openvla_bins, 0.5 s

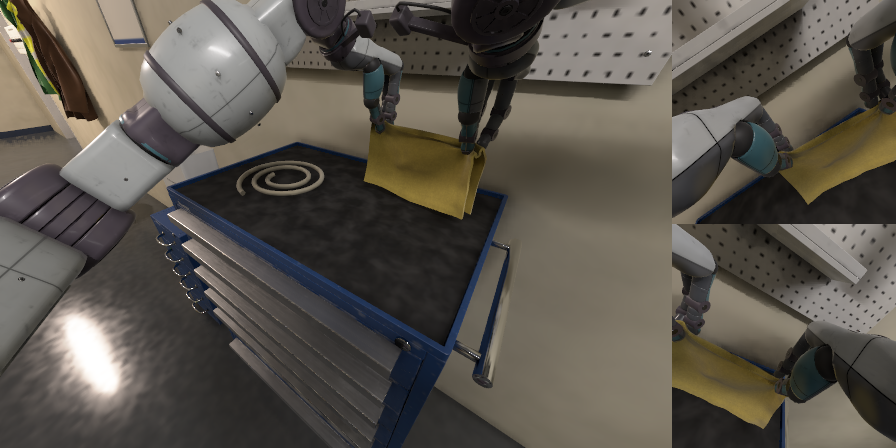R 236 -148 423, 15 66 74, 69 -61 40, 0, tips 22 42 154, 31 61 155, 5 60 153. L 104 -221 529, 22 70 68, -69 61 -40, 0, tips 21 -45 154, 30 -64 155, 6 -63 154. Camera 1245, 0 -82 -58

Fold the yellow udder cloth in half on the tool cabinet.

126 137 132 128 128 128 0 128 128 128 128 128 128 128 128 128 125 137 132 128 128 128 0 128 128 128 128 128 128 128 128 128
